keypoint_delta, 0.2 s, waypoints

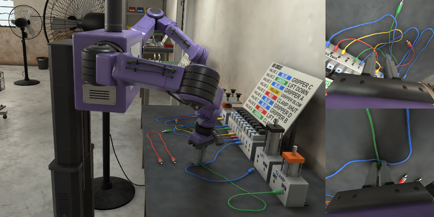R 159 524 1040, -9 99 10, -74 1 -67, 12. L 182 378 1378, 6 100 4, -54 0 84, 23. Base. Camera 541, 2 30 95, 100 -5 0

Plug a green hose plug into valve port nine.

R499485503490499491507499507 L501501500500499499500499499 B500500500
